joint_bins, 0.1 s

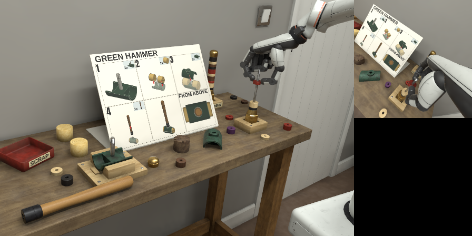R joints 14 -1 110 26 58 -72, 587 17 168, -3 18 -98, 91 41 5, 10, tips 25 43 154, 25 87 156, 9 63 91, -15 60 82, -31 59 74. Torso joints 430. Base. Camera -366 848 561, 80 -44 -41, -45 -89 7

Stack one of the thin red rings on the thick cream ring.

131 132 128 133 132 123 0 128 128 128 128 128 128 128 128 128 128 128 128 128 128 128 128 128 128 128
